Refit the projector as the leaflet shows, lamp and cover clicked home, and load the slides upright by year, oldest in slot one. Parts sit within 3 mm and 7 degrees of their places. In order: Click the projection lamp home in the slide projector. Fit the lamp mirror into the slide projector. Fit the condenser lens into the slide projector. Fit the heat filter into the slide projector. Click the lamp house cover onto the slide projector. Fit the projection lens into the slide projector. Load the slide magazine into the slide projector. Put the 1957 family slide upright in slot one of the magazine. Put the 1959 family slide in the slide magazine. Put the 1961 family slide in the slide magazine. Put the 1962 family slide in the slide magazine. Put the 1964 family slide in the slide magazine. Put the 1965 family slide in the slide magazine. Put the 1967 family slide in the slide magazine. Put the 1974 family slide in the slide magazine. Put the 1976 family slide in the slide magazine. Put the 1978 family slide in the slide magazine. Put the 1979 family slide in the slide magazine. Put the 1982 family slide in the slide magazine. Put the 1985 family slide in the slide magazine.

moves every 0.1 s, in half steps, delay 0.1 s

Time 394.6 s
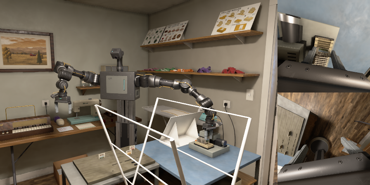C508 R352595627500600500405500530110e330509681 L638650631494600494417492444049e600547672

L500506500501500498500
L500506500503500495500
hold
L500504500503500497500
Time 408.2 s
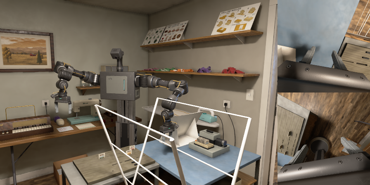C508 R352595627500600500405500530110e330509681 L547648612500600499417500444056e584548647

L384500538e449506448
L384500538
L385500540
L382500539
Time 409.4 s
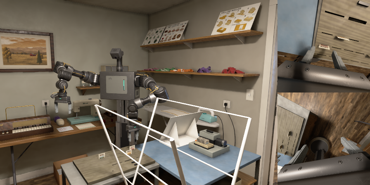C508 R352595627500600500405500530110e330509681 L488654632500600500417500444056e542559622

L499524502
hold
L500500500
hold
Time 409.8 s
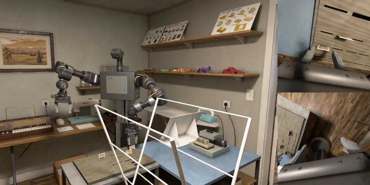C508 R353595627500600500404500530110e330509681 L487660633500600500417500444056e540564622

hold
hold
L502522499
L500540500
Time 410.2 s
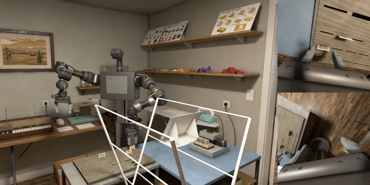C508 R352595627500600500405500530110e330509681 L487660633500600500417500444056e540563622

L501548502
L500538500
L500524500
hold
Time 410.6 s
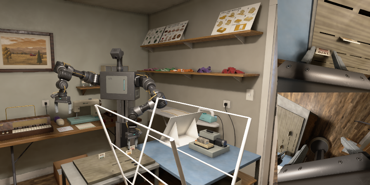C508 R352595627500600500405500530110e330509681 L487669633500600500417500444056e539569624

hold
hold
hold
L500500500500500500490
hold
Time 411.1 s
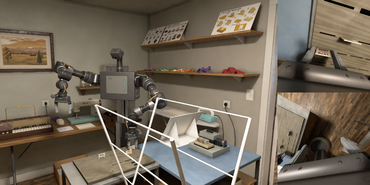C508 R352595627500600500405500530110e330509681 L487669633500600500417500444056e539570624

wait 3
L500498500500500500496
hold
hold
L500500500
hold
L500488500
L500464500
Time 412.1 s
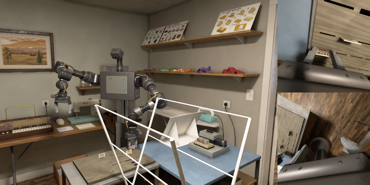C508 R352595627500600500405500530110e330509681 L487669633500600500417500444049e539570624

L500432500
L500406500e503432482
L512394497e516418485
L533394490e531404493
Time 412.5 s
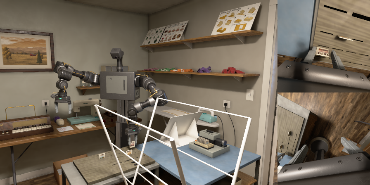C508 R352595627500600500405500530110e330509681 L487658633500600500417500444049e541562622

L564416483e562416511
L591452476500500500500e593444533
L610480470
L619494465
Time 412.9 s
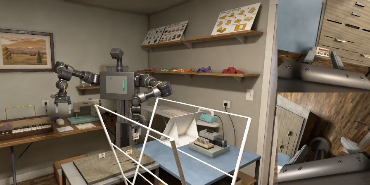C508 R352595627500600500405500530110e330509681 L497641629500600500417500444049e552546624

L619500465498500501500
L615500466
L613500467499498502500
L615500465
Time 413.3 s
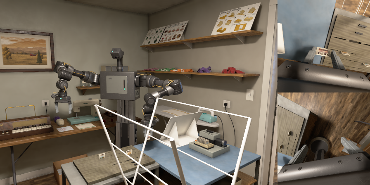C508 R353595627500600500404500530110e330509681 L521640622499600499417499444049e574544637

L617500466
L617500466498500501500
L615500466
L613500467498500501500
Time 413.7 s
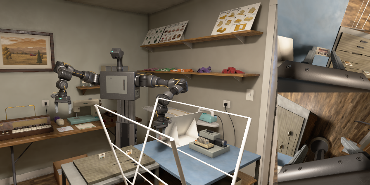C508 R352595627500600500405500530110e330509681 L544640615497600499417497444049e587543650

L613498467498500501500
L616498468
L617500474498500501500
L619500480
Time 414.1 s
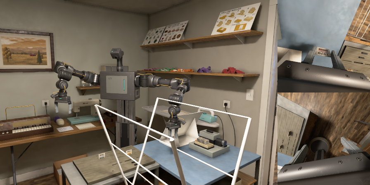C508 R352595627500600500405500530110e330509681 L566640608496600498417496444049e593543658

L618500491
L617500501498500501500
L617500516
L617498529
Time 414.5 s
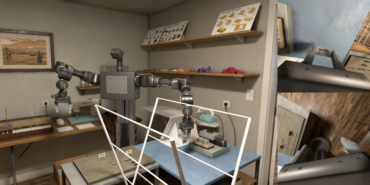C508 R352595627500600500404500530110e330509681 L593641606495600497417494444049e596543663

L612498540498498501500
L609500552
L607500559498500501500
L603500562
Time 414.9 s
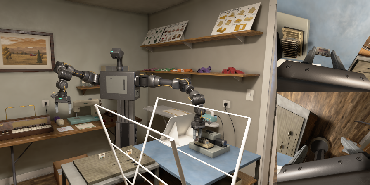C508 R352595627500600500404500530110e330509681 L613640613494600497418493443049e598544667

L598500563500500500500
L591500561
L572512548498500501500
L547532532
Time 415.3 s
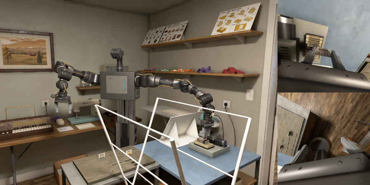C508 R352595627500600500405500530110e330509681 L635641626494600496418493444049e599545670

L524544518500500500500
L506544507
L501532502
hold
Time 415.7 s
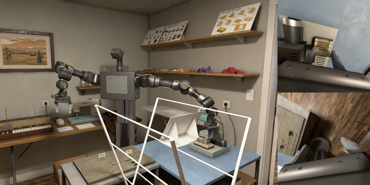C508 R352595627500600500405500530110e330509681 L639649629493600496418492444049e598550668

hold
hold
hold
hold
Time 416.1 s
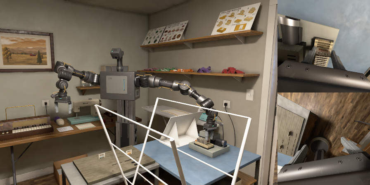C508 R352595627500600500405500530110e330509681 L639650630493600496418492444049e598550668

L500502500
L500504500
L500508500
L500508500500498500500
L501508502
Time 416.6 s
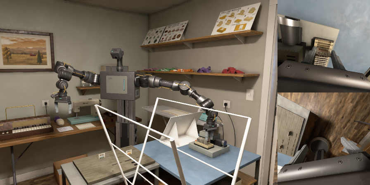C508 R352595627500600500405500530110e330509681 L639651629493600496418492444049e597551668

L502506501499500498500
L502506501501500496500
L501504502
L500506500501500498500
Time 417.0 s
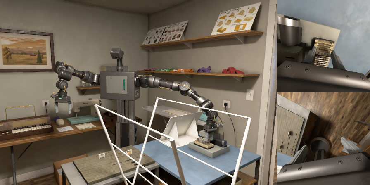C508 R352595627500600500404500530110e330509681 L640652630494600496418493443049e597551668

L500506500503500497500
L499504498503500497500
L498504499503500495500
hold
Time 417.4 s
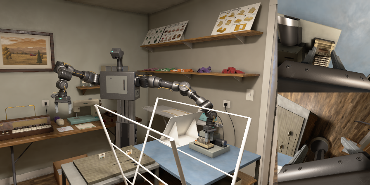C508 R352595627500600500405500530110e330509681 L639653629496600498418496443049e597552667

L499504498501500496500
L500504500501500498500
L499506498503500497500
L499506498
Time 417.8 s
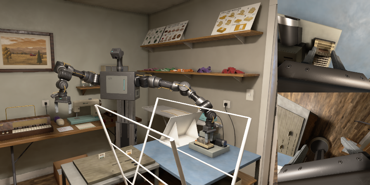C508 R352595627500600500405500530110e330509681 L639654629499600499418499443049e596552666

L499508498501500498500
L500510500
L500512500e499498498
L500510500
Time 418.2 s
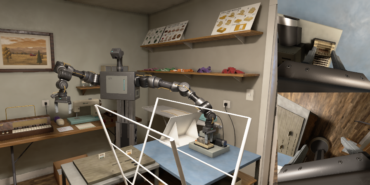C508 R352595627500600500404500530110e330509681 L639655629500600500418500443049e596553666

L500506500
hold
hold
hold
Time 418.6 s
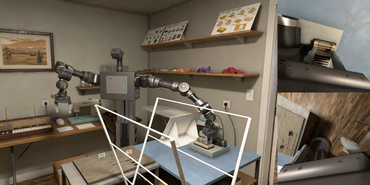C508 R352595627500600500405500530110e330509681 L639657629500600500418500443049e596553665

L500500500500500500510
L500500500500500500507
hold
hold
hold
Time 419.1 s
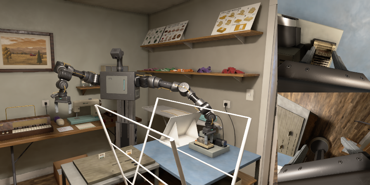C508 R352595627500600500405500530110e330509681 L639657629500600500418500443056e596553665

hold
hold
hold
L500474500
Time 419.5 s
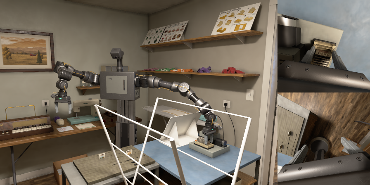C508 R352595627500600500405500530110e330509681 L639657629500600500418500443056e596553665

L493452498
L459450489
L419466478
L393482469
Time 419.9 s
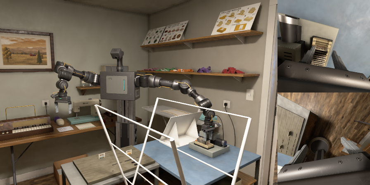C508 R353595627500600500404500530110e330509681 L634650628500600500418500443056e598548668

L384494465
L382500466
L380502466
L379500471
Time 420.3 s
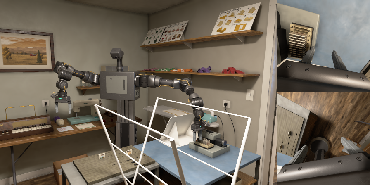C508 R352595627500600500405500530110e330509681 L611648621501600500418501443056e600544672

L380500473
L379500477
L381500478501502502500
L377500479e476498453
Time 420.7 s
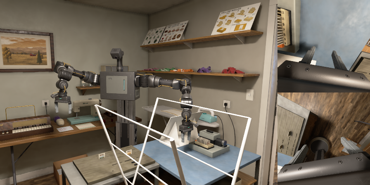C508 R352595627500600500405500530110e330509681 L587648617501600500418501443056e598544667

L378500481e471498450
L378498481
L379500485
L377500484
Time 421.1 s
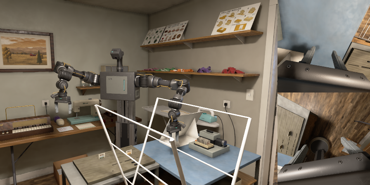C508 R352595627500600500405500530110e330509681 L560648613500600500417500443056e590545654

L377500484
L378500483
L376500482
L380500483
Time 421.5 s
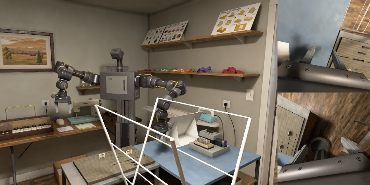C508 R352595627500600500405500530110e330509681 L536648609500600500418500443056e577548641

L378500483
L377500484e411508436
L378500483e405504440
L378498481
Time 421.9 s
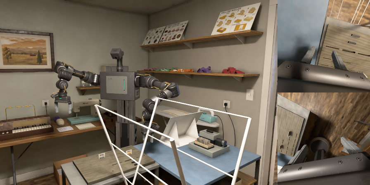C508 R352595627500600500404500530110e330508681 L511648606500600500417500444056e560550628

L378498483
L376498482
L378500483
L377500484
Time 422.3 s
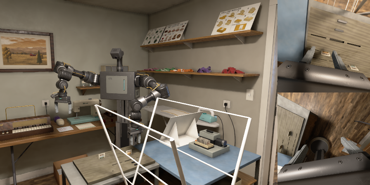C508 R352595627500600500405500530110e330509681 L490648603500600500417500444056e544552621

L378500483498502501500
L378500483
L378498483
L378498483e377500498
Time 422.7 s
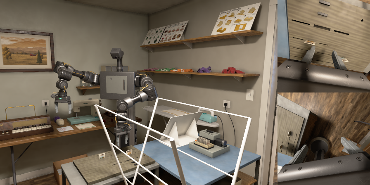C508 R352595627500600500405500530110e330509681 L462648600500600500417500444056e515554616

L381500485e373498506
L385506484
L391514484
L418534489
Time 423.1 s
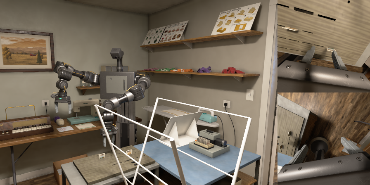C508 R352595627500600500405500530110e330509681 L439650597500600500417500444056e489555620

L446550493
L474554495
L491544496
L499526498
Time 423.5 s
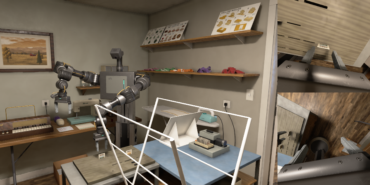C508 R352595627500600500405500530110e330509681 L431658596500600500417500444056e478561625

hold
hold
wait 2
L502520499
L502540499
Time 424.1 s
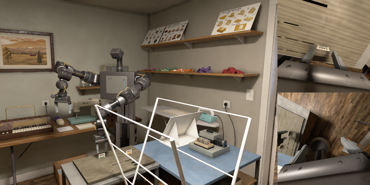C508 R352595627500600500405500530110e330509681 L432660596500600500417500444056e477563626

L502548501
L500538500
L500524500
hold
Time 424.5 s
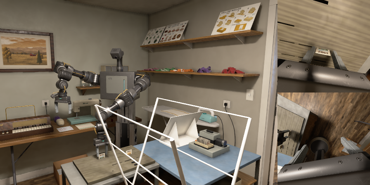C508 R352595627500600500405500530110e330509681 L432668596500600500417500444056e474569629

L502500499500500500500
hold
hold
L500500500500500500490
hold
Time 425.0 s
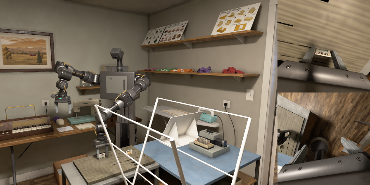C508 R352595627500600500405500530110e330509681 L432669596500600500417500444056e473569630

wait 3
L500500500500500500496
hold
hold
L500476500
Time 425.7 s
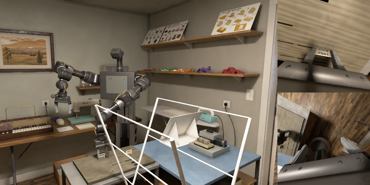C508 R352595627500600500405500530110e330509681 L432669596500600500417500444049e473570630

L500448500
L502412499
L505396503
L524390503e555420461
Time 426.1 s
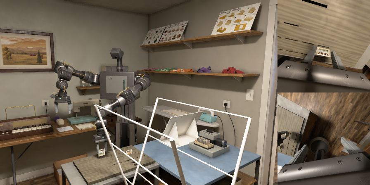C508 R352595627500600500405500530110e330509681 L432658596500600499417499444050e477563626

L546402507e573418464
L581432512e605436467
L606466515e622464475
L622490517502500501500e628486481
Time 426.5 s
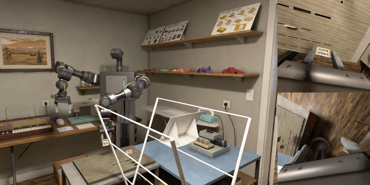C508 R352595627500600500405500530110e330509681 L443641597500600499417499444049e492548618

L623496516501500502500
L624502518
L620500517
L620500517500500500500
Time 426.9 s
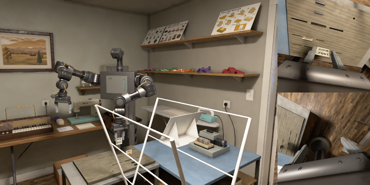C508 R353595627500600500404500530110e330509681 L467640600499600499417498444049e518546616

L620500517
L622500517500498500500
L622500517e606488536
L619500515501500502500
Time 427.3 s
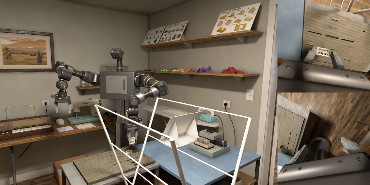C508 R352595627500600500405500530110e330508681 L491640603498600499417498444049e542546620

L617500516
L620502517
L622500517500498500500
L619500515
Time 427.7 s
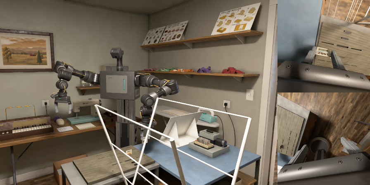C508 R352595627500600500405500530110e329508681 L518640606497600499417497444049e568544633

L620500517
L620500517498500501500
L619500515
L619498515
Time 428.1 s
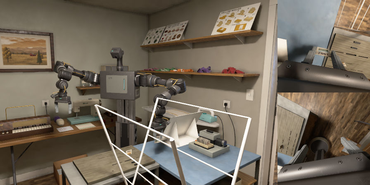C508 R352595627500600500404500530110e330508681 L542640609496600498418496444049e584543647

L619498515
L622500517498500501500
L622500517
L620500517
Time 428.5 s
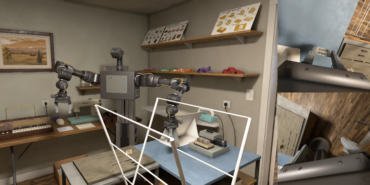C508 R352595627500600500405500530110e329508681 L566640612496600497418495444049e594542661

L619500515500498500500
L618500518
L618498518499500502500
L618498520
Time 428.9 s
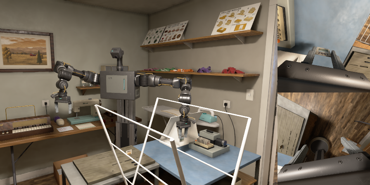C508 R352595627500600500405500530110e330508681 L589640615495600497418494443049e599541670

L617500522
L616500527
L617500529
L618500532500498500500
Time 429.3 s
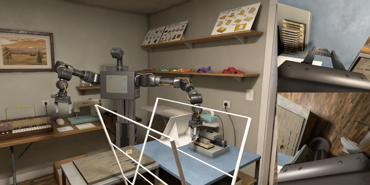C508 R352595627500600500405500530110e329508681 L610640619494600497418493443049e601541674

L615500531498498501500
L609500531
L600504529
L573520521
